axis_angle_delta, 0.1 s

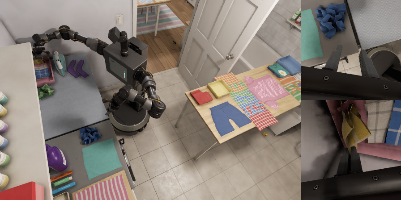R 485 -812 959, 22 -52 -83, 35 83 -43, 3. L 466 219 1071, 35 -35 -87, -80 -59 -9, 38. Base. Camera 836 811 2238, -48 -30 -83, -63 77 9

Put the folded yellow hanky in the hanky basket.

right position: 0.6 1.3 -0.6; rotation: -0.03 0.88 0.47 2.2; gripper: 0.3
left position: 0.0 0.0 0.0
base: 0.0 0.0 0.0
